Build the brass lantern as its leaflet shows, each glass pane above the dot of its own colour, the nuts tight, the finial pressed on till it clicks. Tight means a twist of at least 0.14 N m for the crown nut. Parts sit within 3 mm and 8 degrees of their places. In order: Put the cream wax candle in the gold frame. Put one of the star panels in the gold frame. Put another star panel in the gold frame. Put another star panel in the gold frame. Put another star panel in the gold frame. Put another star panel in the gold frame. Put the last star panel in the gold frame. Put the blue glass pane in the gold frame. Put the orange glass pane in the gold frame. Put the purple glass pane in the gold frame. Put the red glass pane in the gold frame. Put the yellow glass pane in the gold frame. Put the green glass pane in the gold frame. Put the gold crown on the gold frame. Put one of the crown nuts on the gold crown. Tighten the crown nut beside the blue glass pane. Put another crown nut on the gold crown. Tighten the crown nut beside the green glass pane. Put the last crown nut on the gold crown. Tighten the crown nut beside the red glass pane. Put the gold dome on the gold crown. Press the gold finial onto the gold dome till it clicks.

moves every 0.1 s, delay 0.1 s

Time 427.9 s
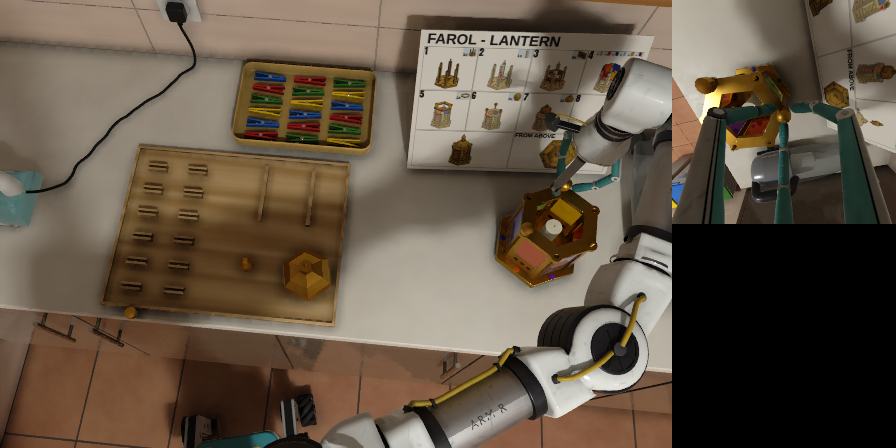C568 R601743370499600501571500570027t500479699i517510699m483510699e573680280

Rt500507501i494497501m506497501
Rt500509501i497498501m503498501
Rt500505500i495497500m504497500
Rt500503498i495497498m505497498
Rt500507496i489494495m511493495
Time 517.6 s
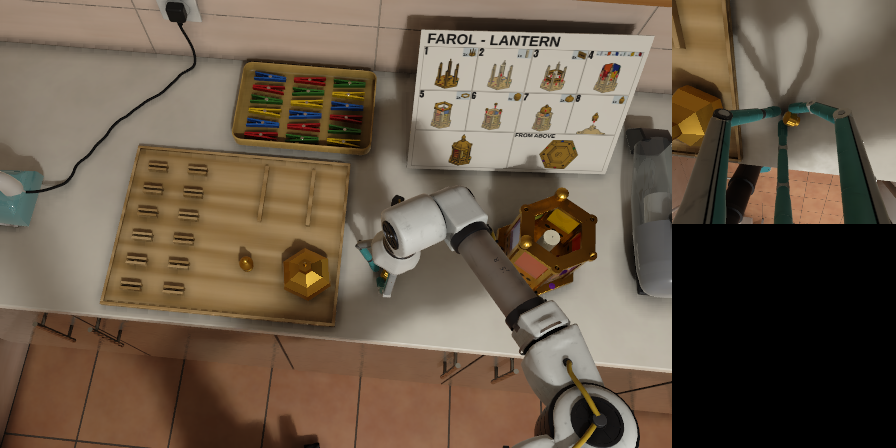C568 R525779336489599508586514451016t500488697i515506698m485506698e573688254

R503497496510500516500
R503497496511500517500
R503497496512500519500
R503497496512500520500
R504497496513500520500
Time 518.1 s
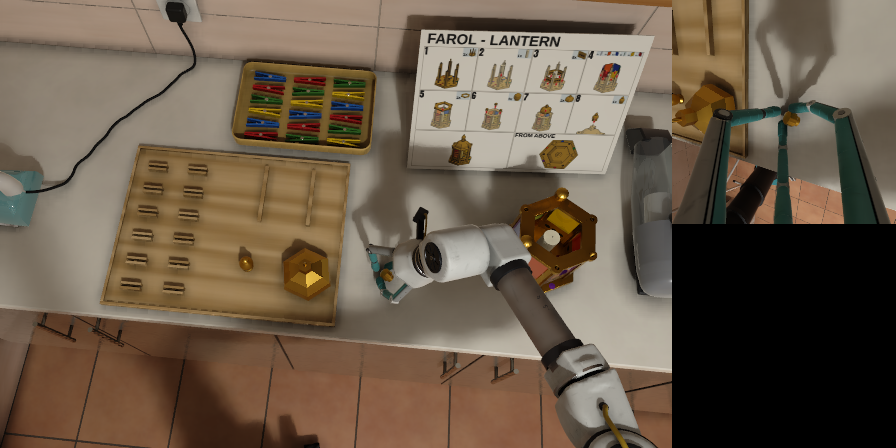C568 R525779335465591522579541456016t500488697i515506698m486506698e581688240

R504498496513500520500
R504499496513501520500
R505500496512501520500
R505501496512502520500
R505501496512502519500
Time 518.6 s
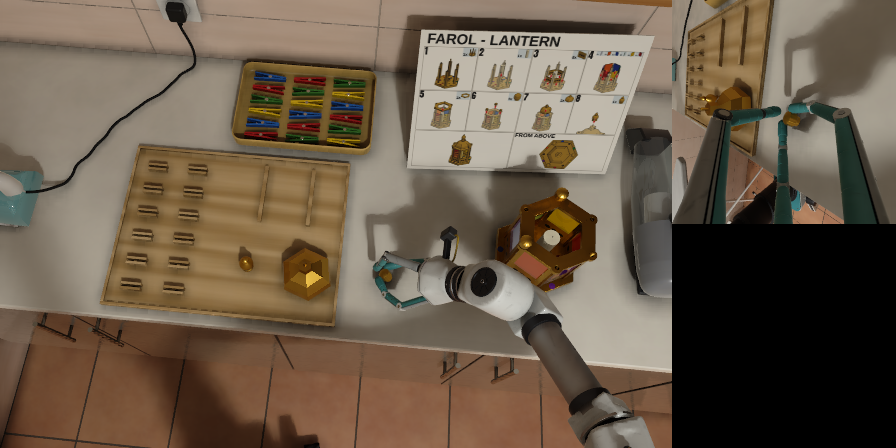C568 R525779335441572536563569464016t500488697i515506698m486506698e585687229

R504501497512502518500
R504501498511502517500
R503501498510502515500
R502500498509501513500
R501500498508501511500
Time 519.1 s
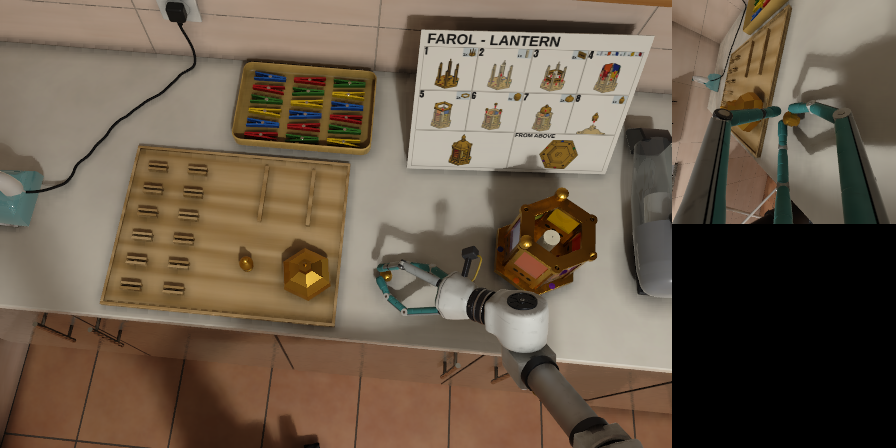C568 R526779335427551545543586474016t500488697i515506698m486506698e586689227

R500499499506501509500
R500500499505501507500
R500500499504501505500
R500500498504500505500
R500500498503500504500
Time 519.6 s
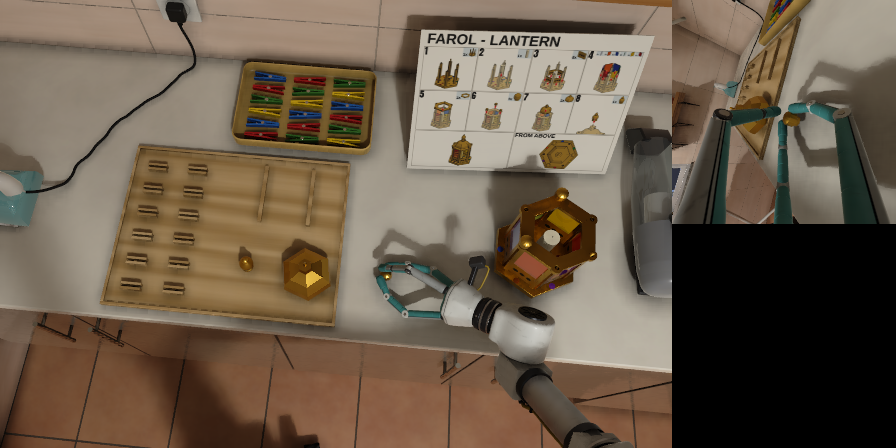C568 R526780335422539549534592480016t500488697i515506698m486506698e585691228

R500501498503500504500
R500500499502500504500
R499500498502500503500
hold
R499500498501500501500
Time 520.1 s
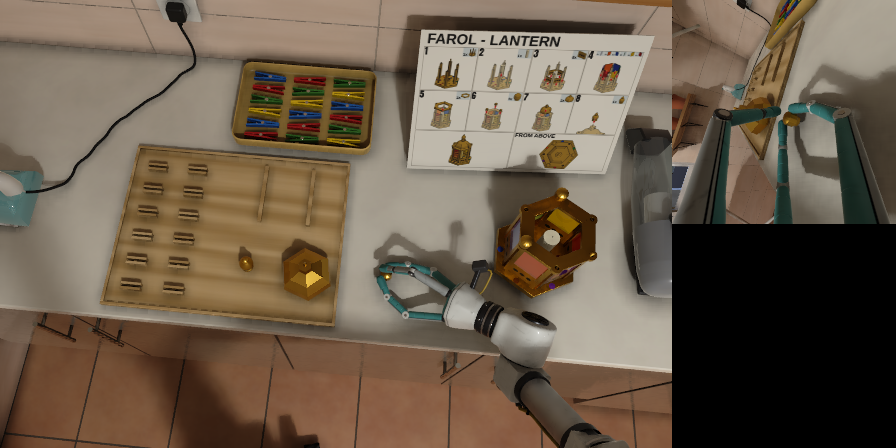C568 R526780335420533550529594483016t500488697i515506698m486506698e584693228

R499499499
hold
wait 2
R499499499
R499500499
R499502498
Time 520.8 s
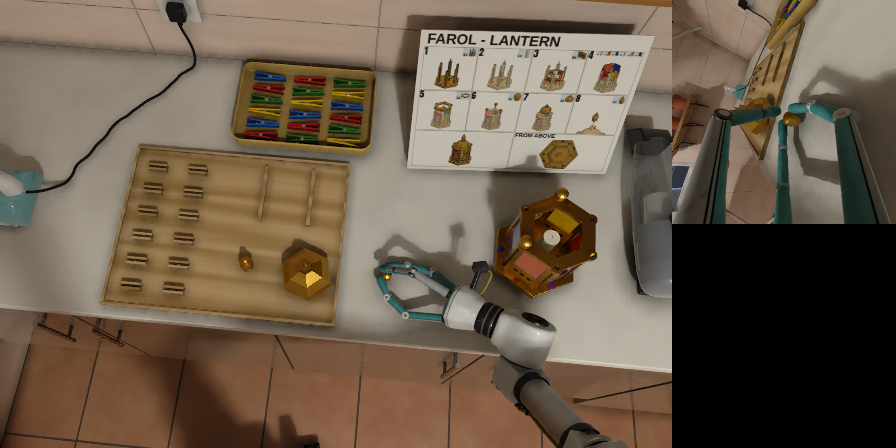C568 R526781335420533550528594483016t500488697i515506698m486506698e584694229

R499503498
R499503498
R499502499
R499501499
R499501499
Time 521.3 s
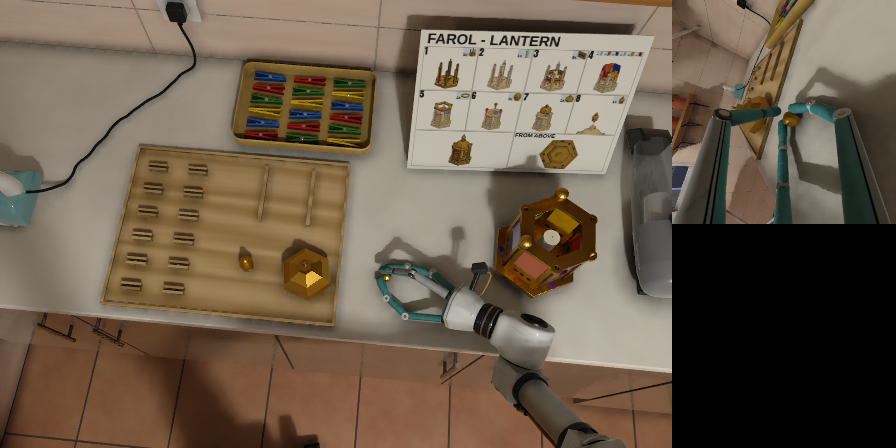C568 R526782335420533550528595483016t500488697i515505698m486505698e584695229

hold
hold
hold
hold
Rm507500498
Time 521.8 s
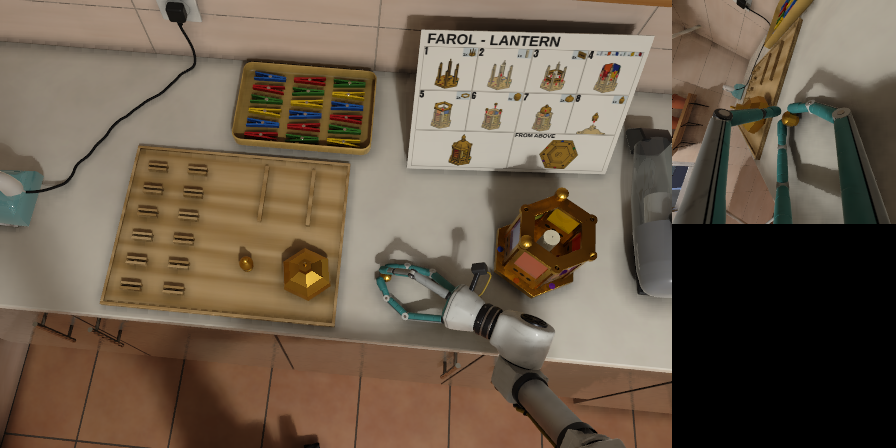C568 R526782335420533550528595483015t500488697i514504698m486505698e584695229

Rt500497501i497502500m503502500
R498498499t500493502i501504501m499504501
Rt500492502i503505501m496505501
Rt500495501
hold
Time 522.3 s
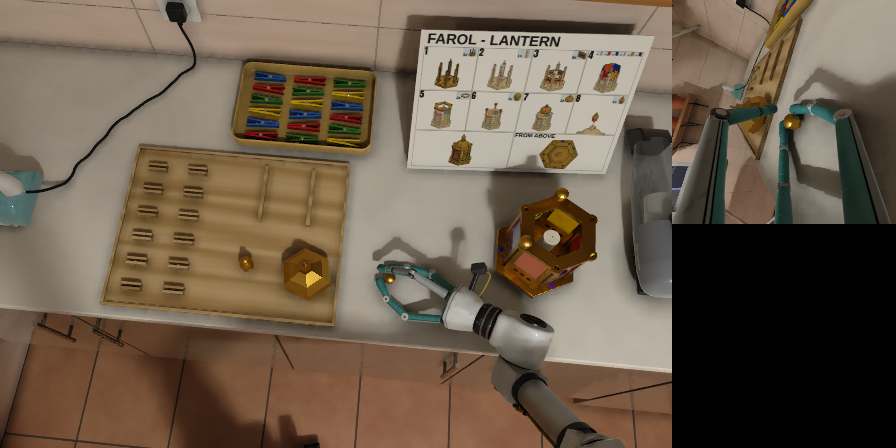C568 R526783335420533550528594483025t500480699i516509699m483509699e584695229

Rt500496500i505503500m496503500
R499497499
R499496499t500496500i504502500m496502500
R499495499i503501500m498501500
R499492499500500499500
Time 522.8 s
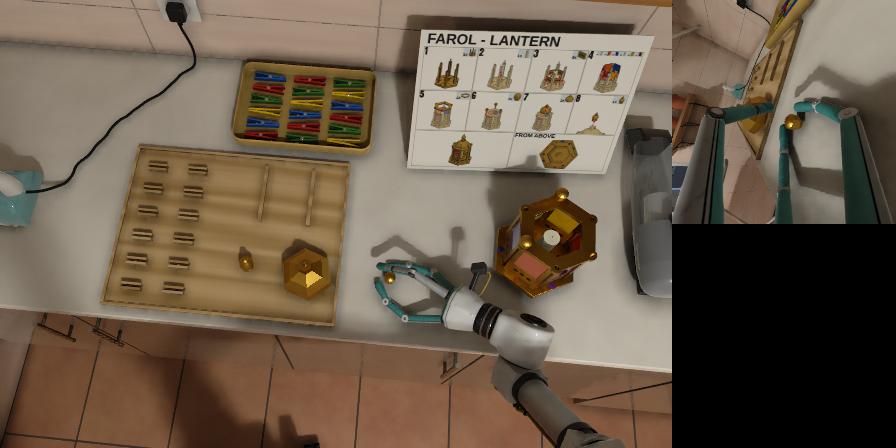C568 R526782335420533550528594483037t500475700i521512699m478512699e584695229

R499489498499500498500t500499500
R499484498498500496500
R499482499497500495500
R498482499496500493500
R498485499495499492500
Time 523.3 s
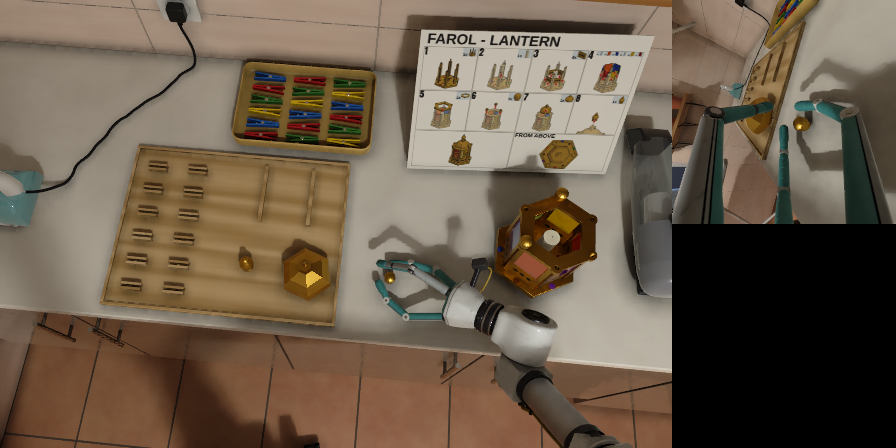C568 R526777335422539549533592481038t500474700i522512699m478512699e585690227

R498489499494498491500
R499492499493497489500
R498493500492497486500
R497493500491496484500
R497493501491495482500
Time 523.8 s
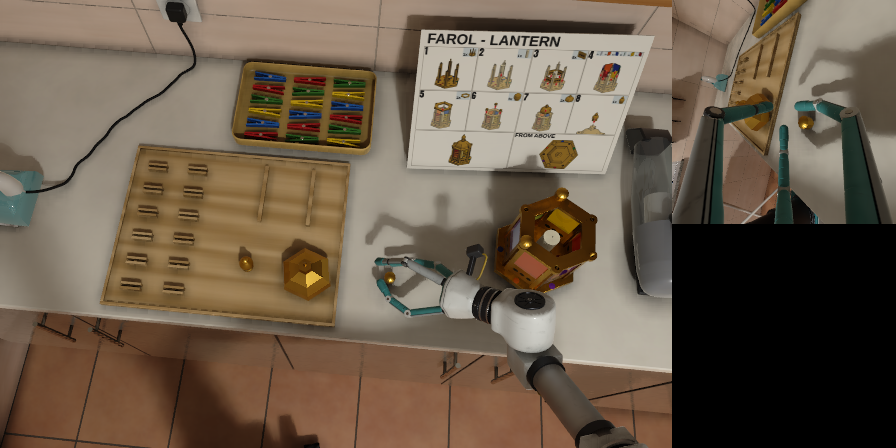C568 R526774334429556542549583473038t500474700i522512699m478512699e586686225

R497494501490495481500
R498495501489495480500i499500500
R498495500488495479500
R498495501489495479500
R498496501489494479500
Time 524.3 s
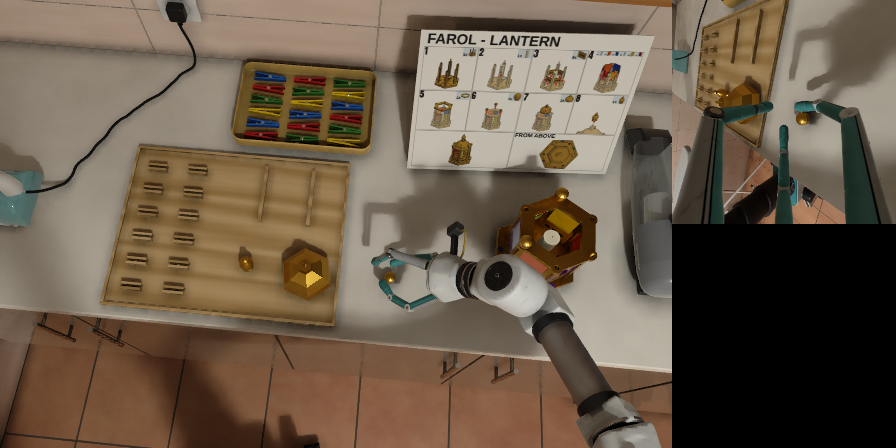C568 R526773334443577530570564468038t500474700i522512699m478512699e585687229

R497497501491493480500e490502529
R497497501493490480500
R497498501494488480500
R496498501495487481500
R496498501495487481500
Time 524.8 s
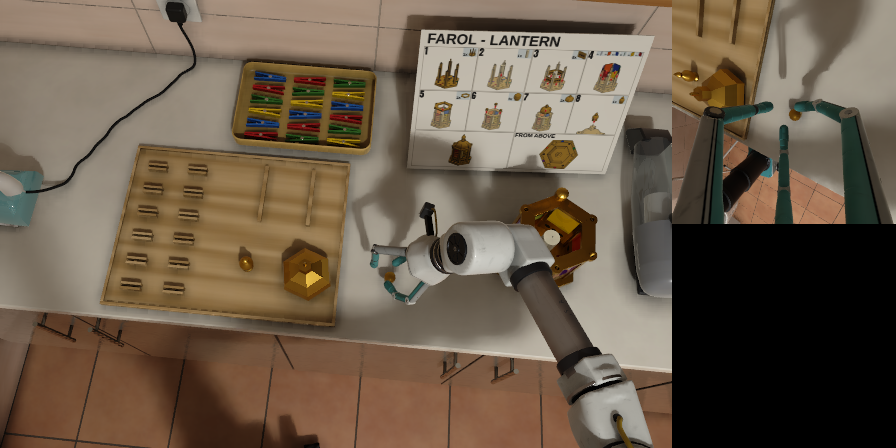C568 R526772335467593514590536474038t500474700i522512699m478512699e580688242

R495498501495487481500
R495498500495487482500
R496499500496488483500
R497499500496489485500
R497498500497491487500
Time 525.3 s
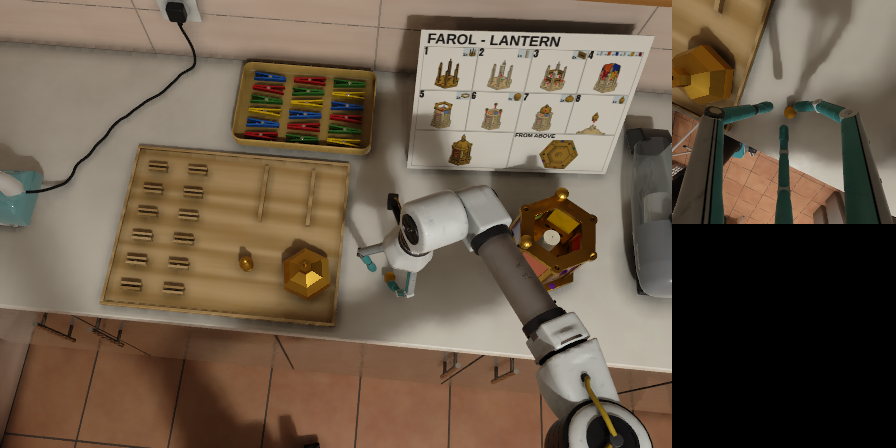C568 R526772336489599504599511490038t500474700i522512699m478512699e573688253

R497499499498493490500
R497498499499495492500
R498499498499497495500
hold
R499499499
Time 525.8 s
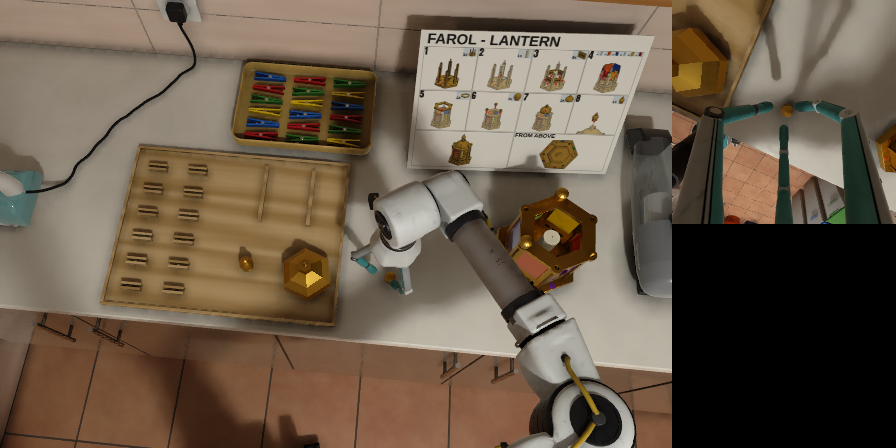C568 R525772336500600502600500497038t500474700i522512699m478512699e570688258

hold
hold
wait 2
R498498497 B501499500
R497498496 B502498500
R495499494 B503496500
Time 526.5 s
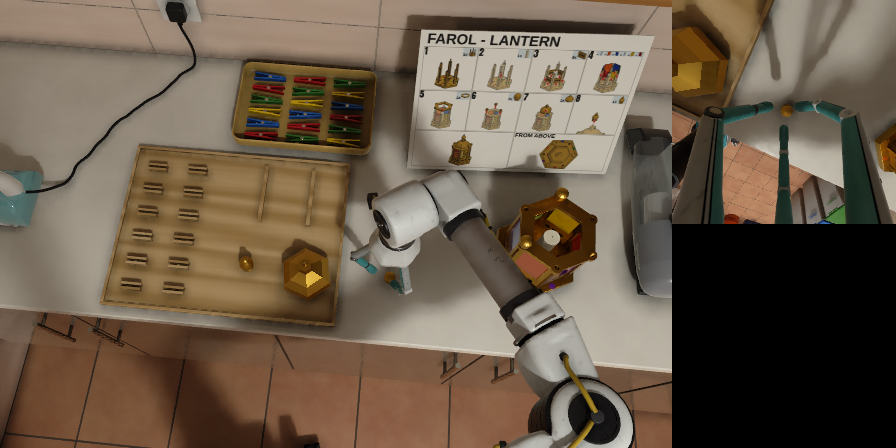C568 R525772336500600502600500497038t500474700i522512699m478512699e571688258

R495499493 B504495500
R493499491 B506493500
R492499490 B507493500
R490499489 B508492500
R490499487 B509491500
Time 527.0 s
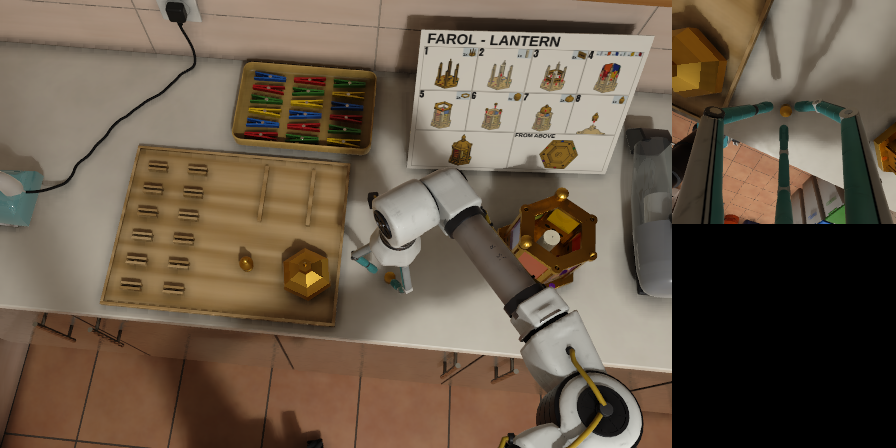C568 R525772336500600502600500497038t500474700i522512699m478512699e574688261

R488498485 B509489500
R488499485 B510489500
R487499484 B511488500
R487499483 B511488500
R485498483 B511488500
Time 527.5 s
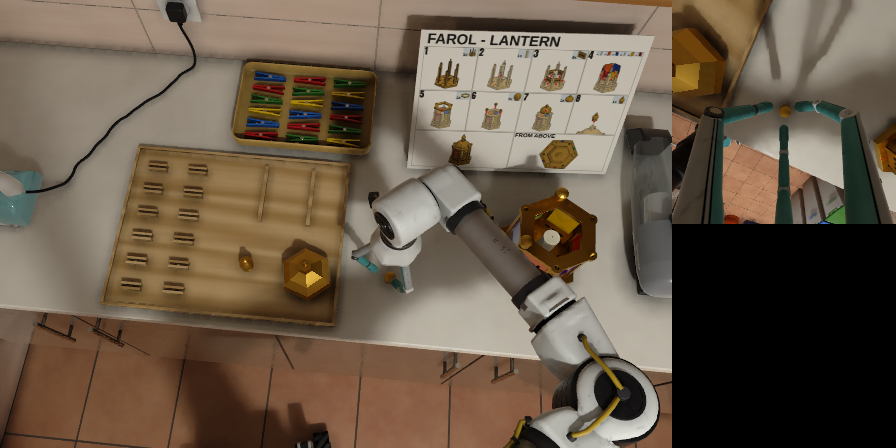C568 R526772337500600502600500498038t500474700i522512699m478512699e580688266

R486498482 B512488500
R485498482e502497498 B512487500
R485499483 B511487500
R486499483 B511487500
R486498483 B511488500
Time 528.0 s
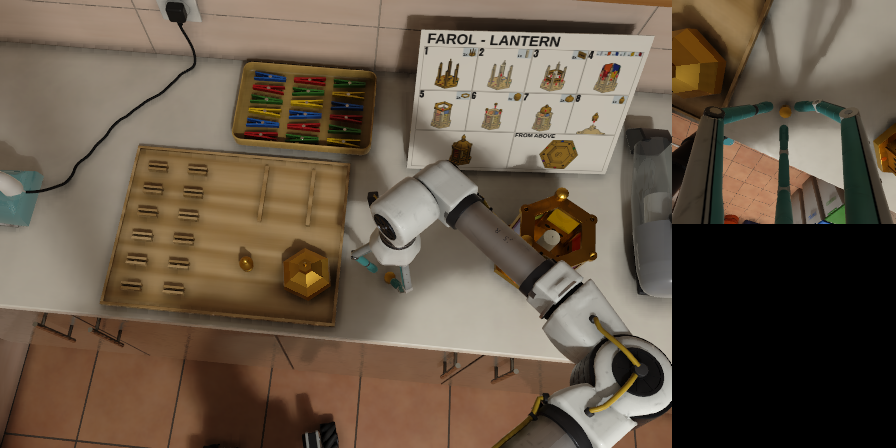C568 R526772336500600502600500497038t500474700i522512699m478512699e586687272

R487498484 B511488500
R487499484 B510489500
R488498485 B509490500
R489499486 B508491500
R490498488 B508492500
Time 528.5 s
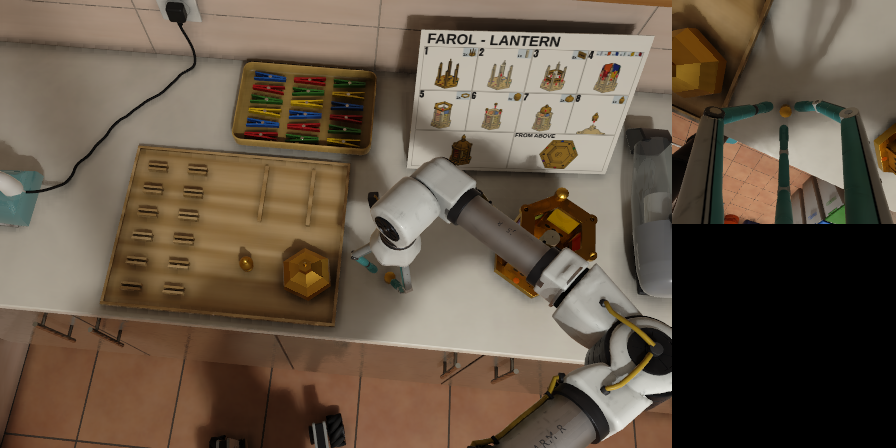C568 R526772336500600502600500497038t500474700i522512699m478512699e591687277

R491499489 B507493500
R492499491 B506494500
R493499492 B504495500
R495498493 B503496500
R496498495
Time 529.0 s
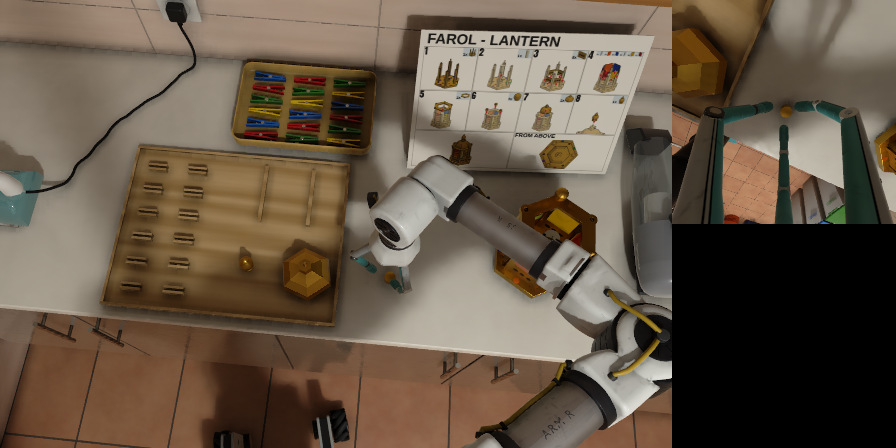C568 R525772336500600502600500498038t500474700i522512699m478512699e593687281

B501499500
hold
hold
hold
hold
R502504498t500501500
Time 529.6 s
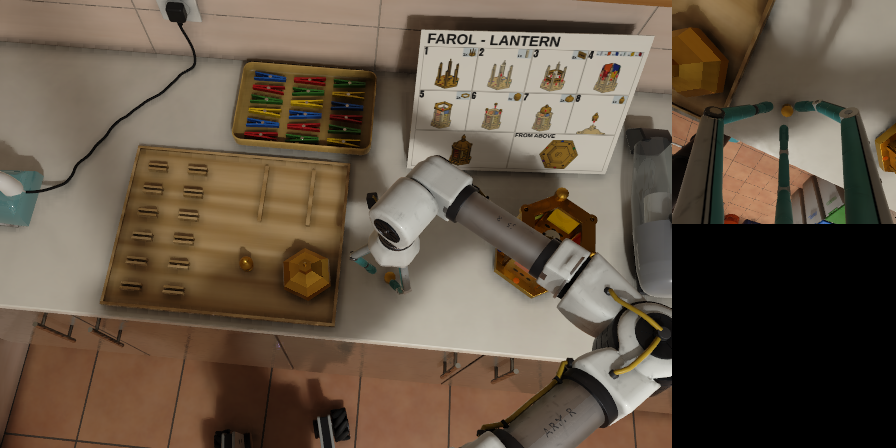C568 R525772336500600502600500498038t500474700i522512699m478512699e593687281

R504510497t500502500i499500500m501499500
R505516496t500504499i495497499m505497499
R504518496t500502500i499499500m501499500
R502518497t500503500i498499500m503499500
R501515498t500499501i501501501m499501501
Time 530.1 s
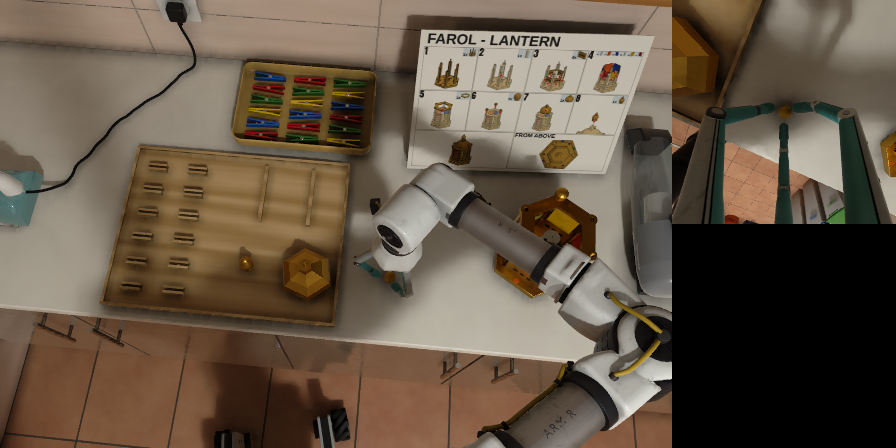C568 R527777335500600501600500497031t500478699i519511699m481511699e594689280

R500510499t500499500
hold
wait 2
Rt500502500i498498500m503498500
Rt500508500i493496500m508496500
Rt500512500i490494500m510494500
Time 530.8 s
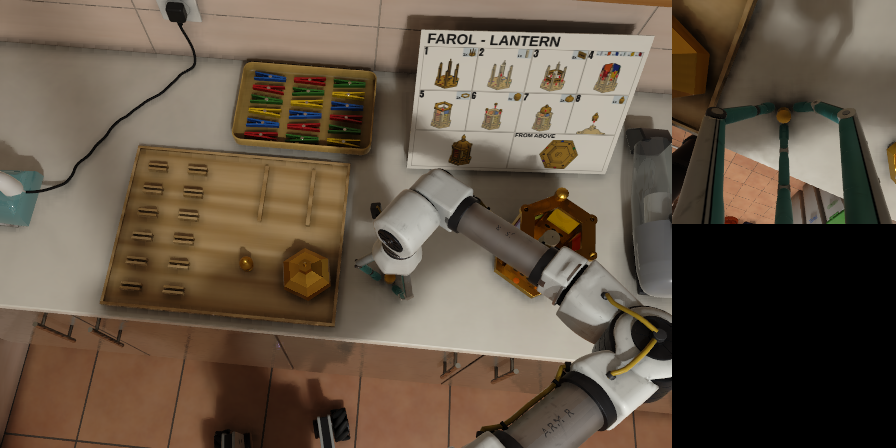C568 R527781335500600502600500497030t500478699i519511699m482510700e594690280

Rt500502499i496498499m504498499
Rt500505498i492495497m508495497
Rt500507497i490494495m511493495
Ri490495497m510494496
hold
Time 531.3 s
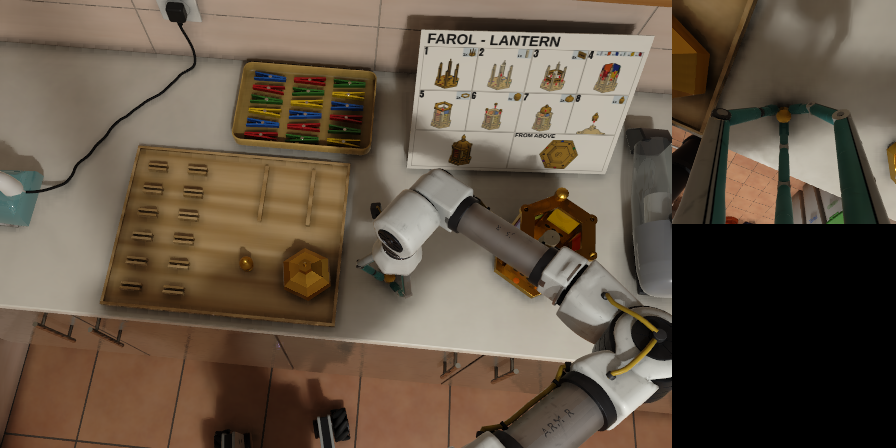C568 R527781335500600502600500497017t500484699i513507699m488507699e594690280

hold
hold
R499493499
R499487499
R500481498
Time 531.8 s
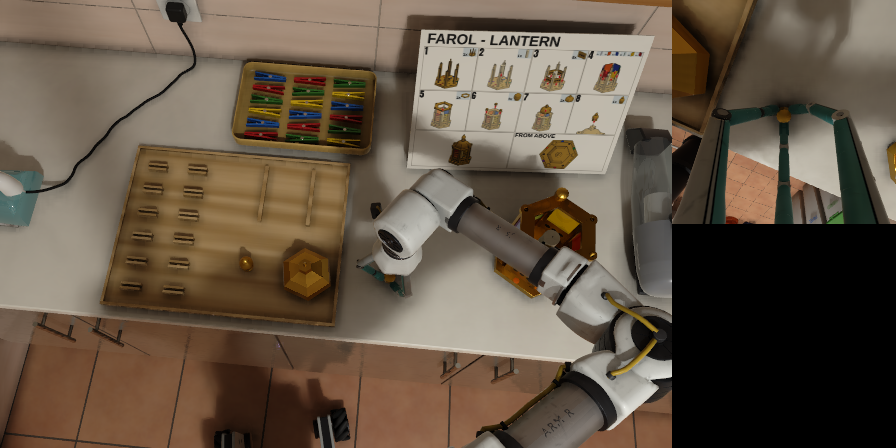C568 R527780335500600501600500497017t500484699i513507699m488507699e594690280

R502478497500498500500
R507475496500495500500
R514472495500492500500
R522466493500488500500
R528460491500485500500
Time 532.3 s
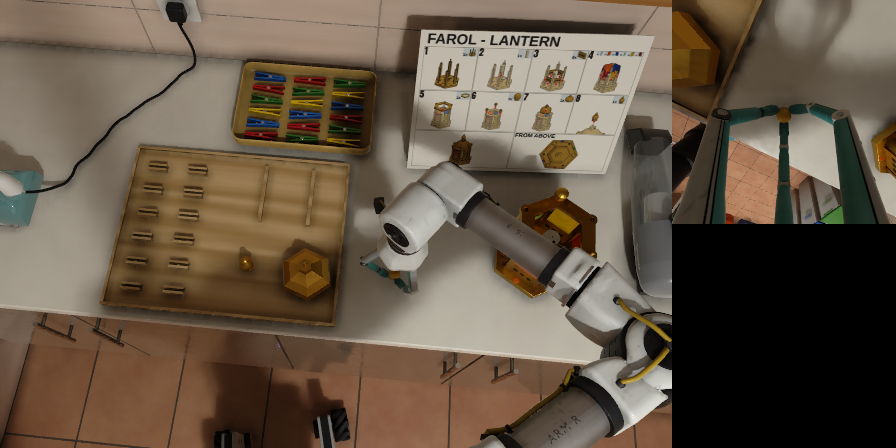C568 R530770334500600502600500503017t500484699i513507699m488507699e597686275

R533454489500482499500
R536450489499480499500
R539449488499479499500
R541450489499480500500
R545454490500480500500
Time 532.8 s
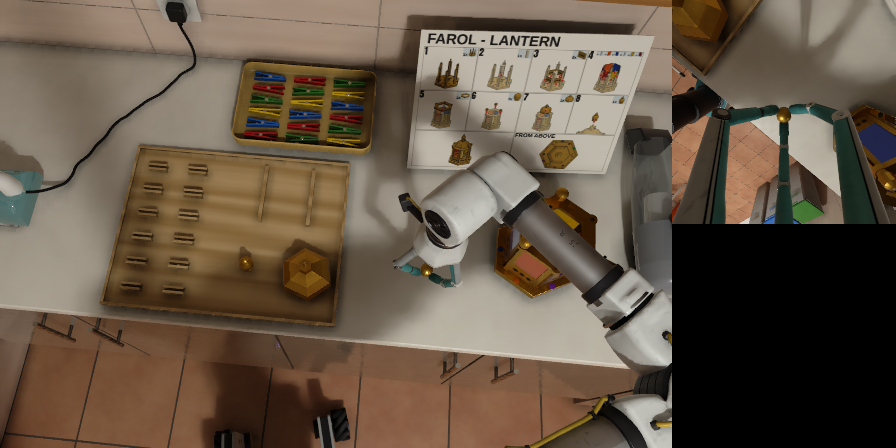C568 R544751331500600502595500530017t500485699i513507699m488507699e604681261

R548458492500481500500
R551462493500480499500
R552464494499481499500
R554469496499481499500
R556475498500482500500
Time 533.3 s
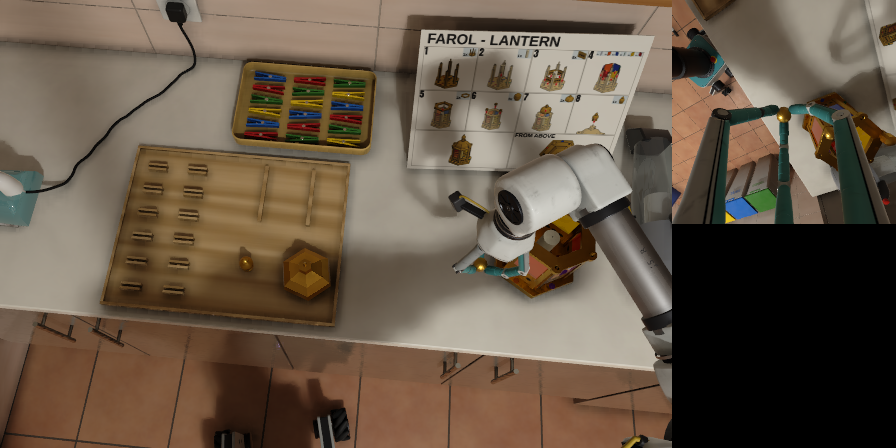C568 R562736330499600502585500553017t500485699i513507699m488507699e607679250

R559483503500482500500
R562490505500482500500
R562495508500483499500
R561498508500483499500e502503496
R556500507500485499500i491494496m508494497
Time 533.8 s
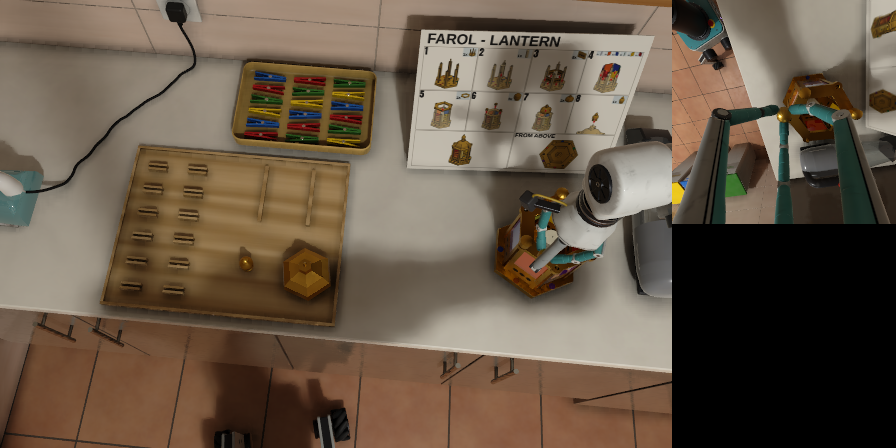C568 R588730332498600501566501575017t500485699i513507699m488507699e609678243

R550502507500487499500
R541506507501490499500
R532510507501492499500
R521512505
R513513503500497499500
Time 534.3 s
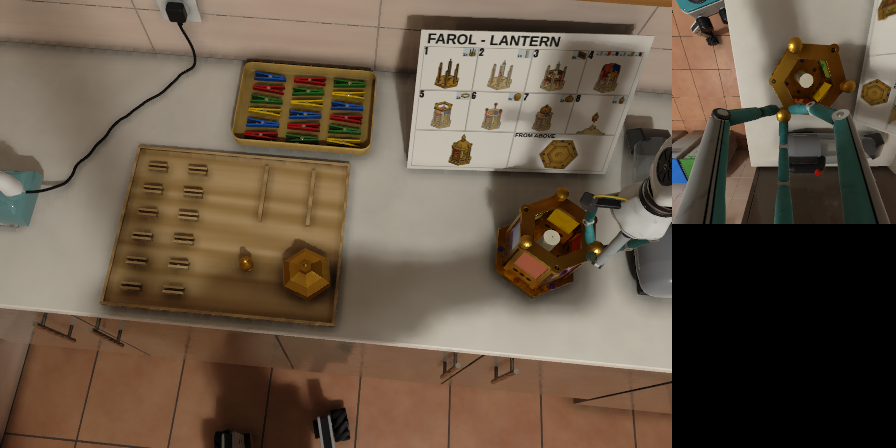C568 R607733336498600501553501585017t500484699i513507699m487507699e609679244

R505513501
R501512500
R499507499501500499500
hold
hold
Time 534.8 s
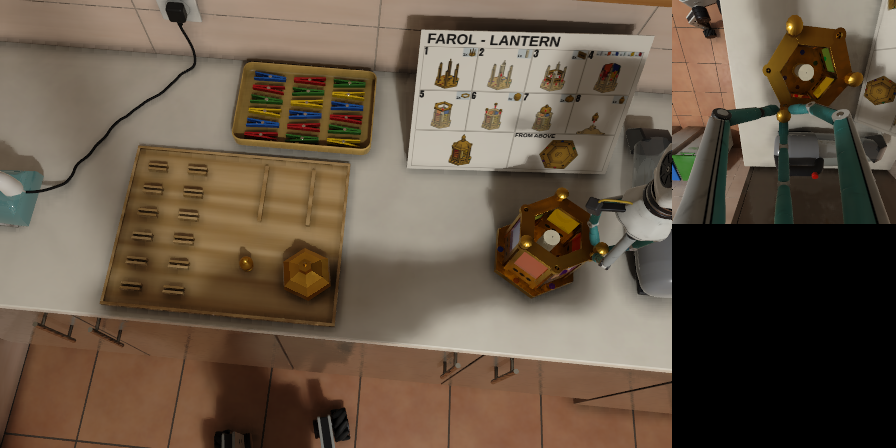C568 R609738337499600501552500586017t500484699i513507699m487507699e609679244

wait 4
R498498499
hold
hold
R498499500
R498500501499500501500
R498502501
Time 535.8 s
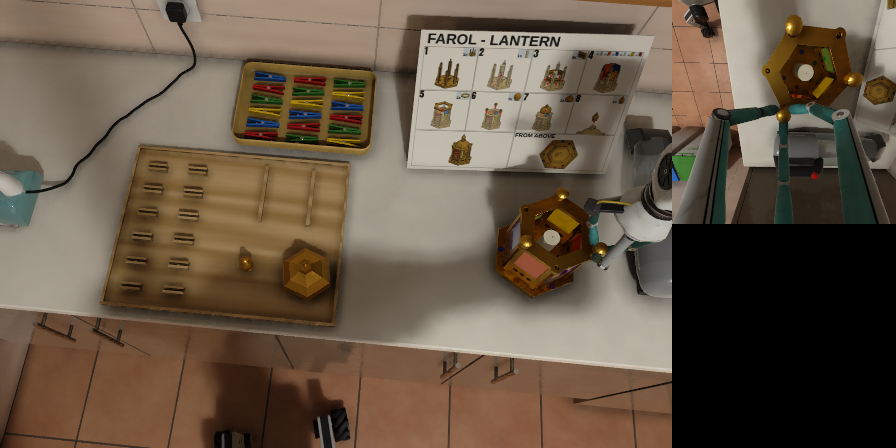C568 R609738337499600501552499586017t500484699i513507699m487507699e609679244

R498502501
R499502500
R499501499
hold
hold
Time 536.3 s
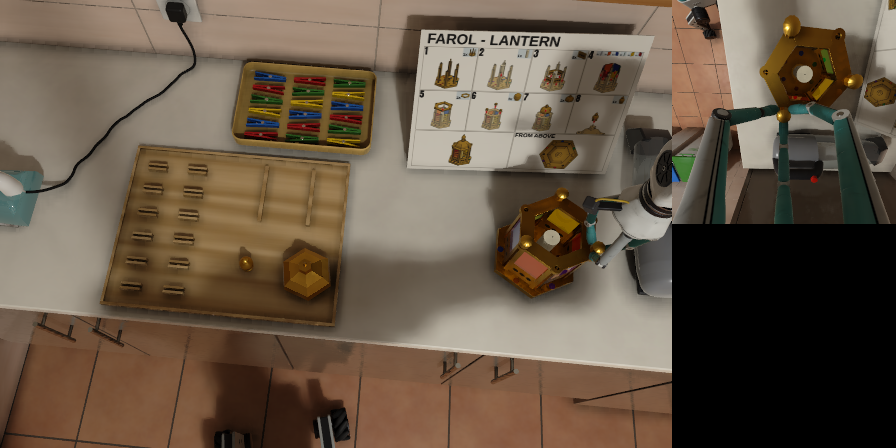C568 R609739338498600500552501586017t500484699i513507699m487507699e608679245

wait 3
R499499498
hold
R499500498
R499501498
R499501499
R499502499
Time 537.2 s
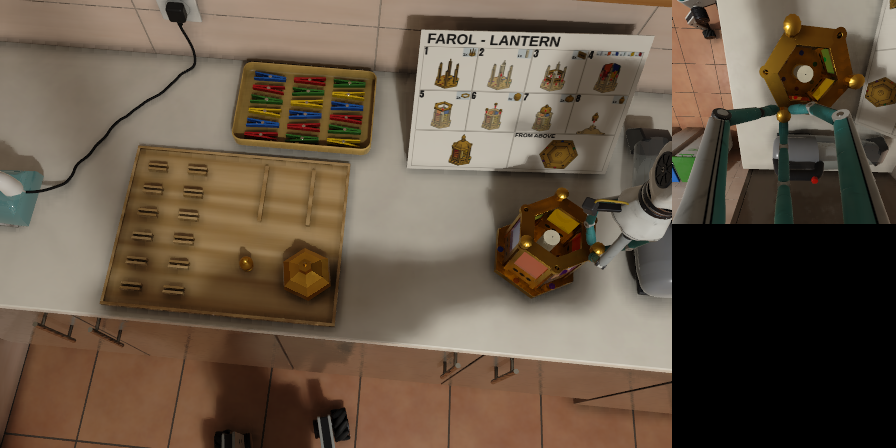C568 R609740338498600500552501586017t500484699i513507699m487507699e608679245

R499502499
R499502498
R499502498
hold
hold
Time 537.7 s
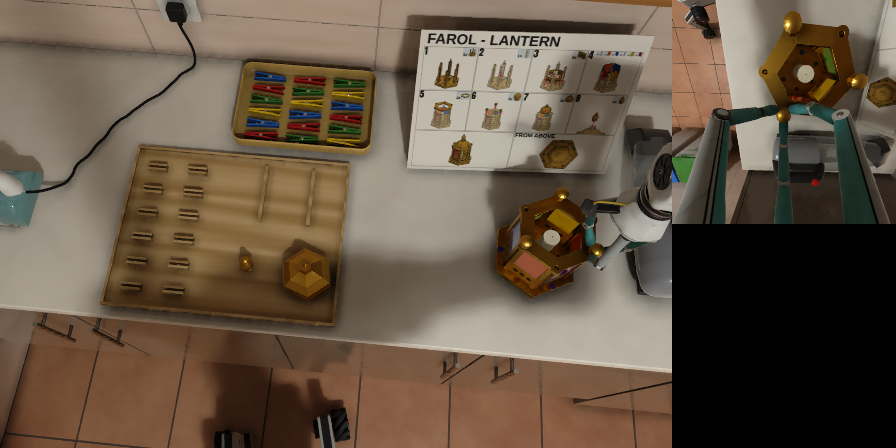C568 R609742337498600500552501586017t500484699i513507699m487507699e608679245

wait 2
R499499499
R499500499
R499501499
R498501499m510495497
hold
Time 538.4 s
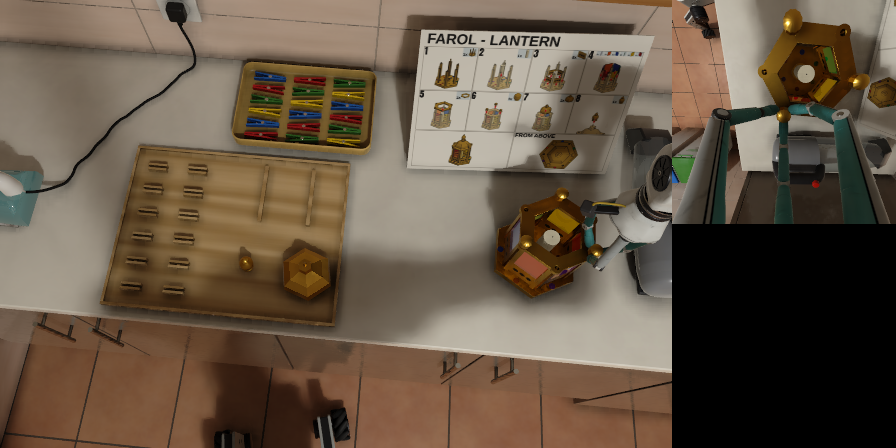C568 R609743338498600500552501586017t500484699i513507699m487507699e608679245

R498500499
hold
hold
hold
R498498499500510500500t500508497i490494496m512493495
R498499499500522500500t500511497i487493495m514491494
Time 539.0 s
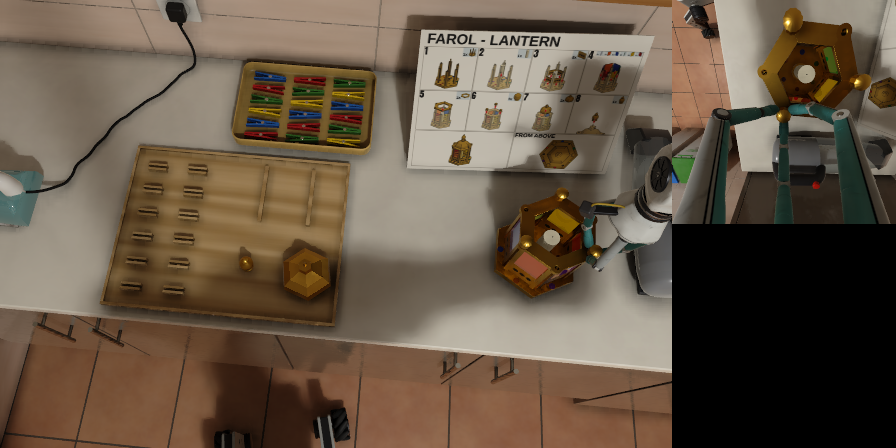C568 R609743338498600500552501585017t500484699i513507699m487507699e608679245

R498499499500539500500m515491494
R498499499500551500500i486493495
R498499499500559499500
R498499499500562499500
R498499499500563499500
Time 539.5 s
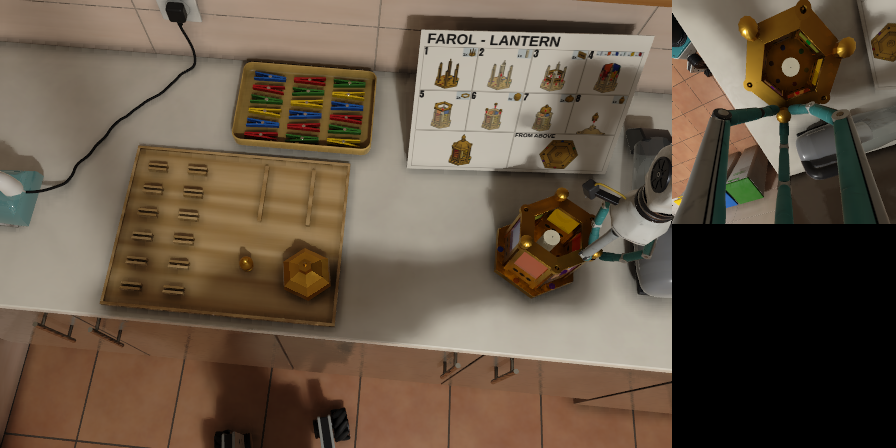C568 R611743338499600501588501547016t500485699i513507699m488507699e608679245

R498499499500563500500
R498499499500564500500
R499499500500563500500
R499499499500563500500m514489494
R498499499500563500500
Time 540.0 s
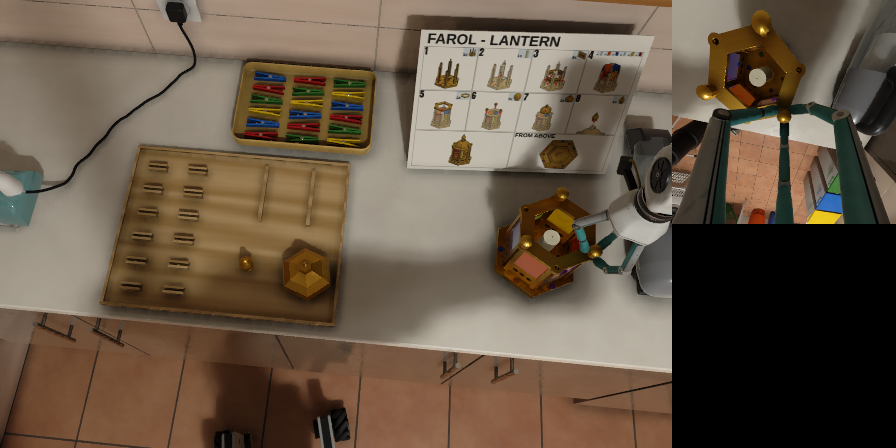C568 R614743335500600501587500451016t500486699i513507699m488508699e608679245

R498499499500564499500
R498499499500564499500
R499499499500563499500
R499499499500563500500
R499499499500563500500
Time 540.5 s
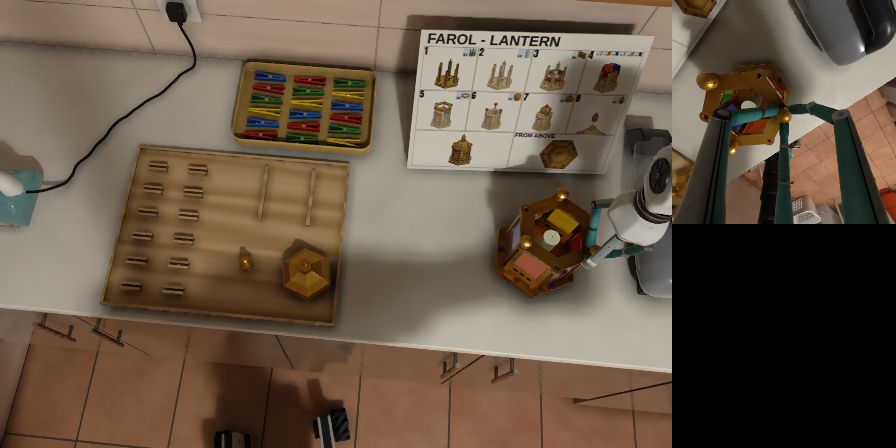C568 R614743332501600500515500401016t500485699i513507699m488507699e608678244

R499499499500563500500
R499499499500563500500
R499499499500563500500
R499499499499563500500
R499499499499563500500
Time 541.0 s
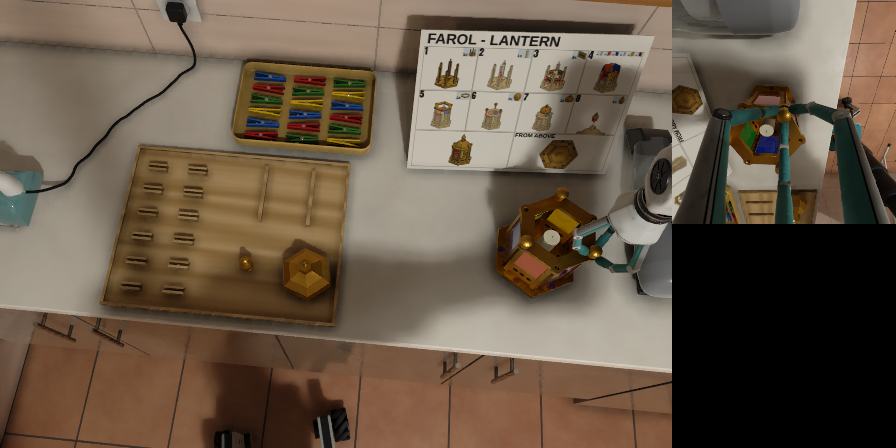C568 R612743330500600499438500422016t500485699i513507699m488507699e608678244

R499499499499564500500i485493495
R499499499500564499500
R499499499500564499500
R499499499500563500500
R499499499500563500500
